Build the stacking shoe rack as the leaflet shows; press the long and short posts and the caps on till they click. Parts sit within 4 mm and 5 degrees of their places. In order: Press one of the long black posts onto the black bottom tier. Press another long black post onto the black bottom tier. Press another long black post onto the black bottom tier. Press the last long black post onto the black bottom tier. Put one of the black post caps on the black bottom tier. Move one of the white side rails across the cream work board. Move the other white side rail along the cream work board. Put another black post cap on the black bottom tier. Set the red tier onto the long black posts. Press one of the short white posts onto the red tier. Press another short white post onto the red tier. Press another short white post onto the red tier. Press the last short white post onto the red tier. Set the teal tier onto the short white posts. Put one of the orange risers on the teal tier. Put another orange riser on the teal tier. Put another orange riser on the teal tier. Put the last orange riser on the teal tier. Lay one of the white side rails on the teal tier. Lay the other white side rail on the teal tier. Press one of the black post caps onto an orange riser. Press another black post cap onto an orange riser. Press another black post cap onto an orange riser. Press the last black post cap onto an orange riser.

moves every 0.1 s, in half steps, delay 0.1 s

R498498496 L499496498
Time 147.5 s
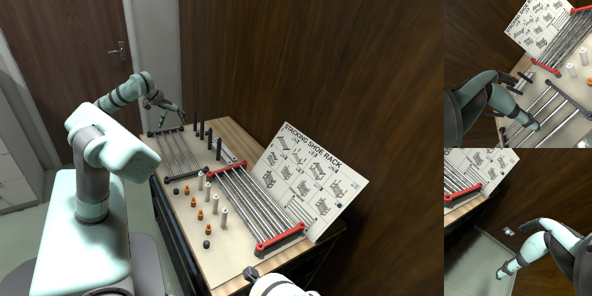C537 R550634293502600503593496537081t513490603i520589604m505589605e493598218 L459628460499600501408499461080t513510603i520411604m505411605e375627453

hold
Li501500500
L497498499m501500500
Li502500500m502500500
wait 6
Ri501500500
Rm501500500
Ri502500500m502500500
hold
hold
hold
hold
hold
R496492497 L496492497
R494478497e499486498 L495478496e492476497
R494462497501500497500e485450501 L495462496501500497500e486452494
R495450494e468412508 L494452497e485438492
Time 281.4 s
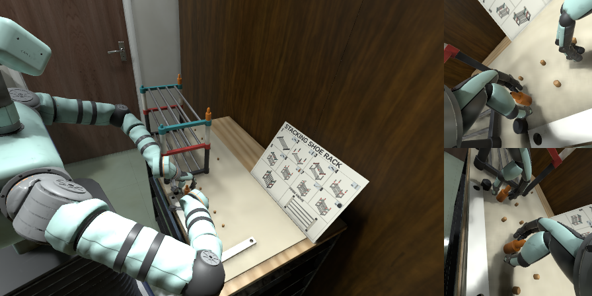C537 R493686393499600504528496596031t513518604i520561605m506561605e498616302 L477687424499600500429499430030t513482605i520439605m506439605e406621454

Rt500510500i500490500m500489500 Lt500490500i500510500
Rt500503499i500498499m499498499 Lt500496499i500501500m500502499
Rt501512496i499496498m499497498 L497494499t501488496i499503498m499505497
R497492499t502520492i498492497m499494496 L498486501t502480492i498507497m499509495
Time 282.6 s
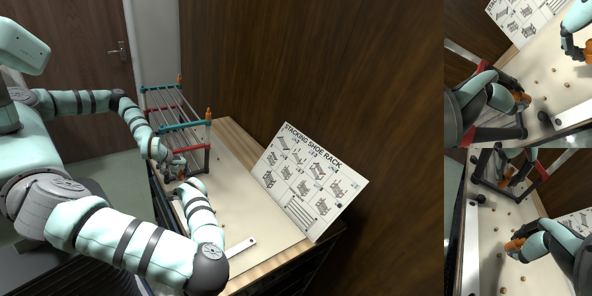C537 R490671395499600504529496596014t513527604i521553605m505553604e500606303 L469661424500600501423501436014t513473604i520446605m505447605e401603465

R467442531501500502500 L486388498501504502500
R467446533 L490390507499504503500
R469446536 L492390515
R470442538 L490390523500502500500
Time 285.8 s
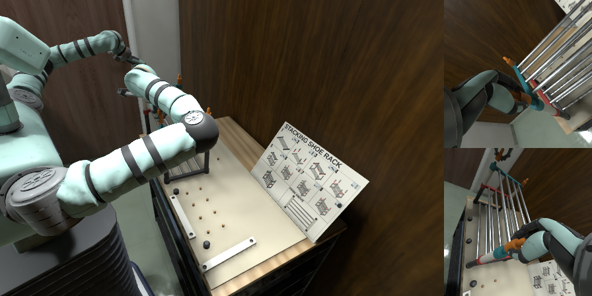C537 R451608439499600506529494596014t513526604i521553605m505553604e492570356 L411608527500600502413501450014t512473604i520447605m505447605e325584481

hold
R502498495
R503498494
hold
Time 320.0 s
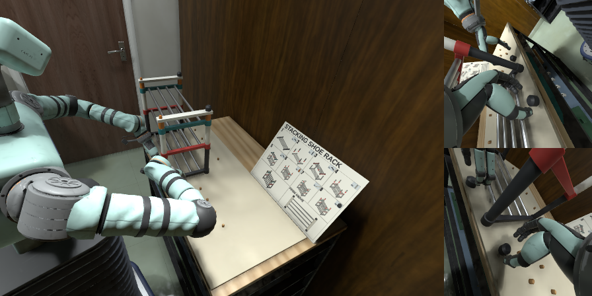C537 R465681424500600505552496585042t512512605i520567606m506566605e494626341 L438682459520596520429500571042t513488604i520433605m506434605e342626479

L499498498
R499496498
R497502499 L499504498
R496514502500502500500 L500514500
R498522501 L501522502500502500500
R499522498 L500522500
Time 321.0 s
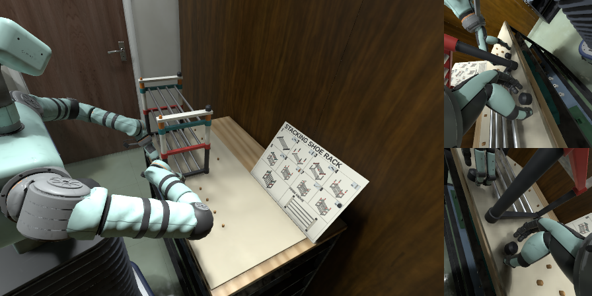C537 R464687424500600504553496585042t512512605i520567606m506566605e492629342 L438688460521596520430500572042t513488604i520433605m506434605e343629477

R500502496t500504500i500497500m500497500 L501500497503500501500t500497500i500503500m500502500
R499504494t500509500i500491500m500492500 L502502499503498501500t500491500i500508500m500508500
R500502496500498500500t500513500i500488500m500488500 Lt500488500i500512500m500511500
Rt500513500i500487500m500488500 L499498498t500489500i500512500m500511500
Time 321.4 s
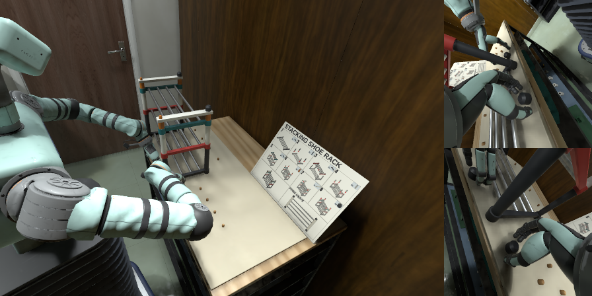C537 R464688424500600504553496585032t512517605i520562606m506562605e492629341 L438688460520596521430499571032t513483604i520438605m506438605e343629477

Rt501504499i500497499m500498499 Lt500490500
R499496498t501510497i499495498m500496498 L499496498t500497499i499502499m500502499
R499486498t502519493i498492497m499493496e504488503 L499486498t501489496i498505498m500504498
R499472498t502522492i498489497m499490497e506480503 L497470499t503481492i498509496m499508496
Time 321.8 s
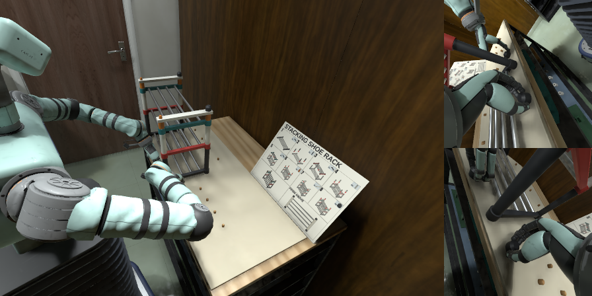C537 R464688424500600504552496585018t513525604i520555605m506555604e493628341 L438688460520596521430499571019t512477605i520445605m506445605e343629477

R498454496500496500500m499491497e512472501 L488448506500498500500t502487496i499507498m499505498
R498438496500492500500i499488497m500491497e518464500 L477428516499496498500t502487496i499509498m500506498
R501420497502488499500i499488496e522450500 L467418533499496498500t501487496m500507498
R501408497500486500500 L460414544500496500500t502484495i499511497m500508497
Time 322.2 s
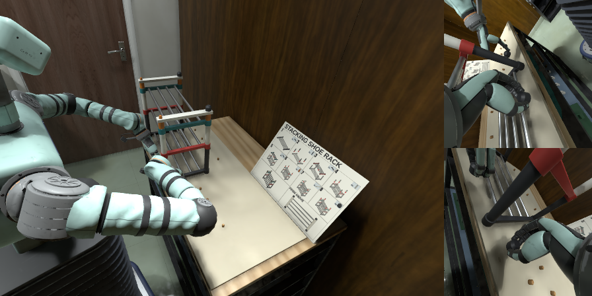C537 R464677424500600505548496587015t512526604i520555605m505554604e496620341 L435676463520596521428500569017t513475603i520445605m505446604e337619480

R498402496500486500500 L456412550500494500500t502482494i498512496m499509497
R498402496500486500500 L459410551t502481493
R503400496500484500500 L469406548498496501500t502480493i498512496m500510496
R508398494500484500500 L478402545498494501500
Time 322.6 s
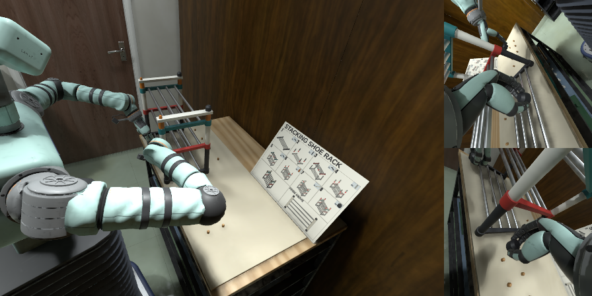C537 R464656423500600505539495592015t512526604i521554605m505554604e500606340 L426657474520595522426500567016t513475604i520445605m504447605e327604482

R511400494500484500500 L484400542500494500500
R511400494500482500500 L485398540500494500500
R509402495500482500500 L485398544500492500500
R508404498500484500500 L484400551500492500500
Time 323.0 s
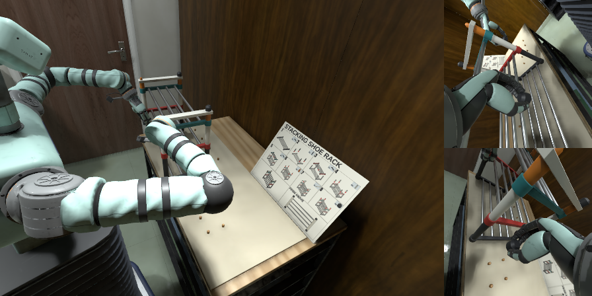C537 R466635423500600505526495596015t512526604i521554605m505553604e502592336 L422635484519596523423500563016t513475604i521446605m505447605e324593481

R503402505500488500500 L484406560500492500500
R497402515500490500500 L483414567500492500500
R486404525501492502500 L480420574500492500500
R474412532501492502500 L477424577500492500500
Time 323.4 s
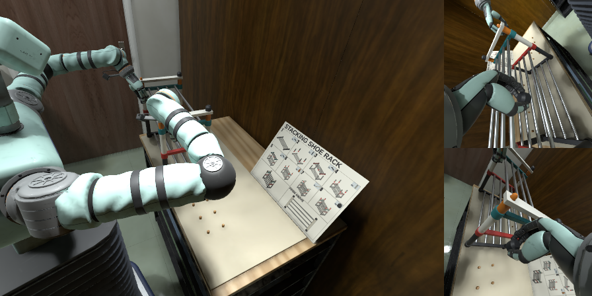C537 R466614425499600506517495598015t512526604i521554605m505553604e501579338 L418616498518596523419501558016t513475604i521446605m505447605e325587481

R460428536500490500500 L476430580500492500500
R452446538500488500500 L477438577500490500500
R453466536502488499500 L481452567503492501500
R458482528502488499500 L485468553503494501500
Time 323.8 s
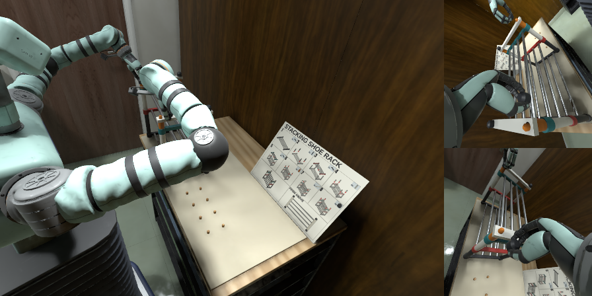C537 R457600434498600505509495599015t512526604i521554605m505553604e496572349 L413602516517596523416502553016t513475604i521446605m505447605e331584483

R470494516502490499500 L491486534503494501500
R481500507503494501500 L493498517
R492500502 L496500505t502482494i498510497m499507497
Lt502486496i498508498m500506498
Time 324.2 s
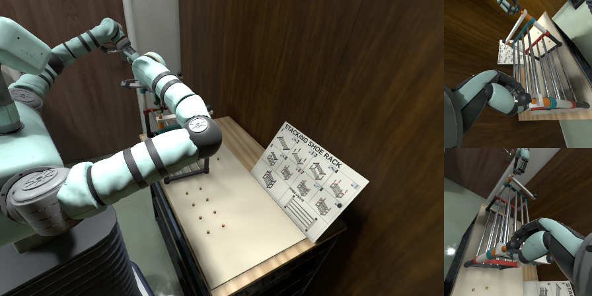C537 R451599438498600506503494600015t512526604i521554605m505553604e494572353 L411600524516596524414501551016t513475604i521446605m505447605e334584483

Lm500506498
L501498497500498500500
hold
hold
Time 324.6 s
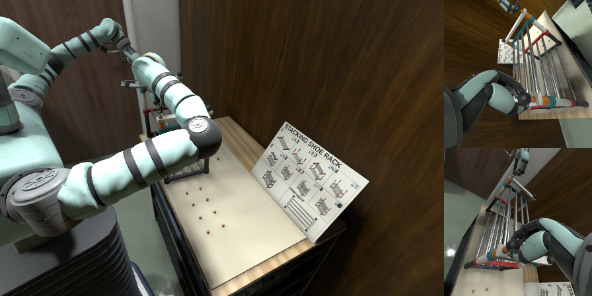C537 R451599438498600506503494600015t512526604i521554605m505553604e494572353 L411600524516596525414501550016t513475604i521446605m505447605e334584483

R500494496508500498500t504519493i497488496
R499492494518500495500
R500494491521498496500
R500496491521498496500
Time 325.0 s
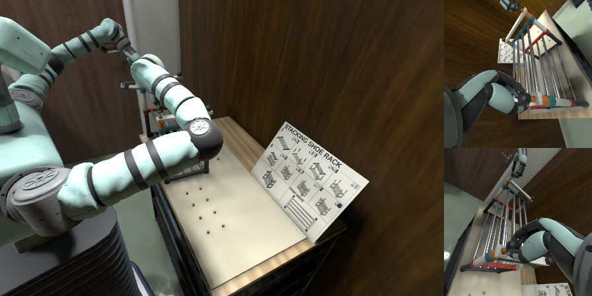C537 R451598438500599514503486599015t512526604i520554605m505553604e496574351 L411600524516596525414501550016t513475604i521446605m505447605e334584483

R501500493521500496500 L500496496
R500502496521500496500
R500504496520500494500
R499506494518500495500
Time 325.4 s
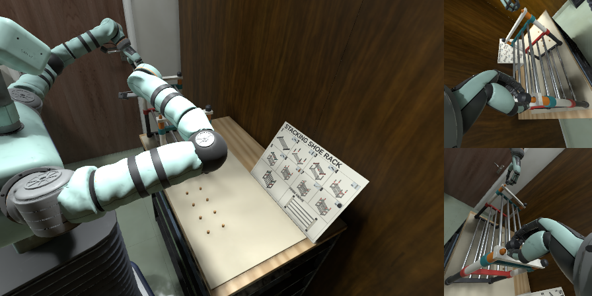C537 R451599438503596529501471596015t513526604i520554605m505553604e498579348 L411600524516596525414501550016t513475604i521446605m505447605e334584483

R499502494512500498500
hold
hold
hold
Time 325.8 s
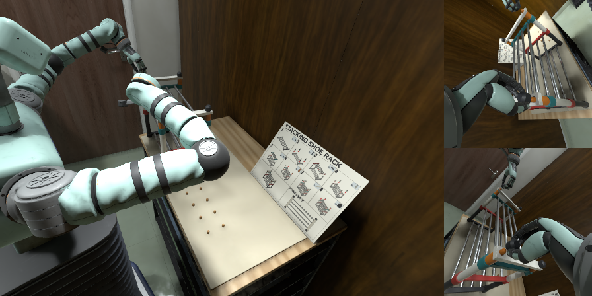C537 R451599437504593536501464593015t513526604i520554605m505553604e499581346 L411600524516596525414501550016t513475604i521446605m505447605e334584483

R499504498 L500496500488502504500
R499506498 L499494503479502507500t500486496i498509497
R501504497 L501498502485500506500t500484495
L500502500t501483495i498510497
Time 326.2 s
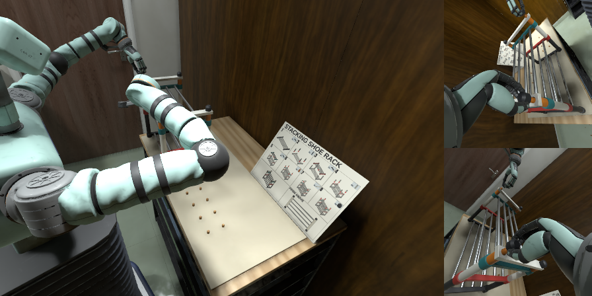C537 R451601438504593536501464593015t513526604i520554605m505553604e499582347 L411600524513598514414504551016t512476604i520446605m505447605e339583484

R498506496 L498508496m500507497
R497514495500500500500 L497512495t502486496i498509498m500506498
R497516495 L497514495
R497520495 L500516496
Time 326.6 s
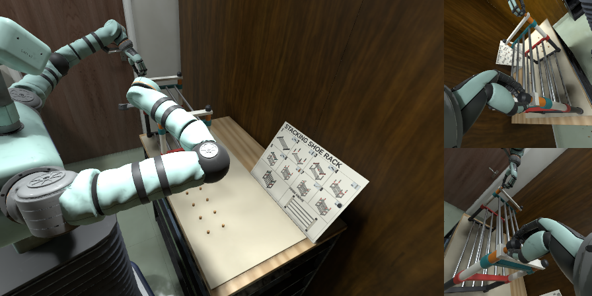C537 R451602437505593536501464593014t513528603i520555605m505554604e499583346 L411603524513598514414504551017t512475604i520446606m505447605e338585484

R500528496t502517494i498486495 L502520499
R501532497 L503518501
R500518500t503519493i498488497 L502512499t501485495i499510496m500507497
Lt502482494i499510496m500508497
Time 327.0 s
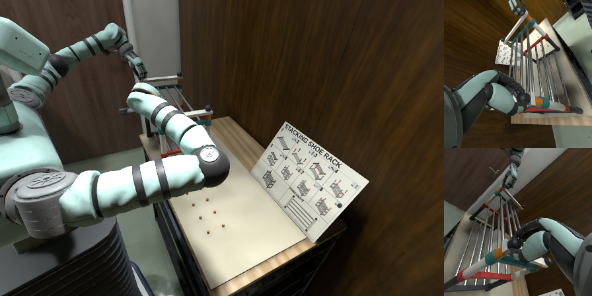C537 R451606437504593536501463593014t511529603i520557605m505555605e499586347 L411605524513598515414504551016t512475604i520447605m505447605e338586484

Lt503480493i499510496
Rt504516494i498485495m500489495 Lt503479492i498510497m500508497
Rt503512496i499489497m500491497 Lt502484495i498507498m500506498
R501506502t501504499i499496499m500497499 L500502500t501495499i499503499m500502499
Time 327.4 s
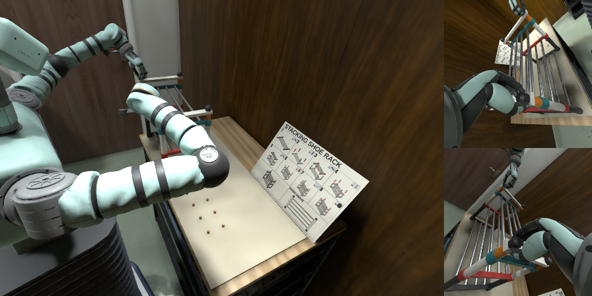C537 R451606437504593536501464593013t511531602i521557606m505556605e499586347 L411606524513598515414504550015t511475604i520447605m505447604e338586484

R502502504t500499500i499501500m500501500 L500496500t500501500i500499500m500499500
R501500502t500498500i499501500 Lt500501500m500499500
R500500500t500498501i500502500m500502500 L499498498t500501500i500498500m500498500
Rt500498501i500502500m500502500 Lt500502500i500498500m500498500
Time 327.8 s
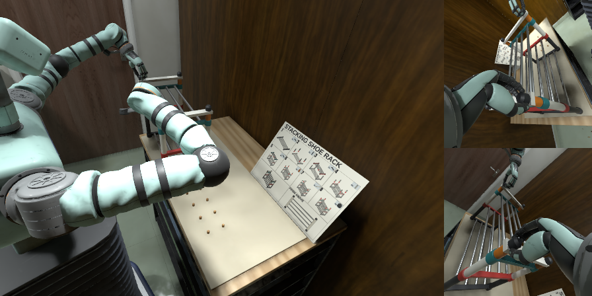C537 R451606437504593536501464593018t511528602i520560606m505558606e499585346 L411605524512598514414504551020t511478604i521445605m505445605e338586484

R499498498t501493501i500505500m500506500 L498494496t500506500i500494500m500493500
R499490498t502483501i500509499m500510499 L499488498t501512500i500488500m500488500
R499480498t503477501i500510499m500511500 L499480498t501513500i500487500m500486500
R498472496498504501500t502483501 L501474497498498501500t501509500
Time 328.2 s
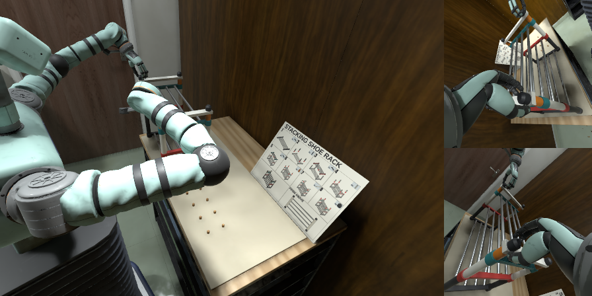C537 R451604438504593536501464593041t512514604i520568605m505567605e499584347 L411604525512598514414503551040t512487604i521434605m505434605e338585484

R498466496495508503500t501493500i500503500 L500470496496494502500
R496460497488512504500t500500501 L500468496495488503500
R491458496483518507500t500502500 L500464496493484504500
R480458492481522507500 L501458497492480506500i499499500
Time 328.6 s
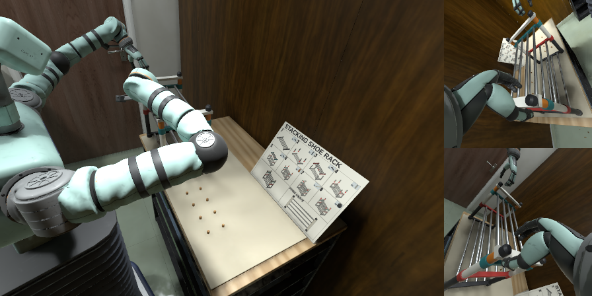C537 R450597437504596527511472595051t513507605i520571605m505571606e496574350 L411597525509599511410504543049t512492604i521430605m505429605e340582484

R471458488480522508500 L501454497490476507500
R467462481480522508500 L501454497490474507500
R470464477481522507500 L501458497492476506500
R474468480485518506500 L500464496494482505500
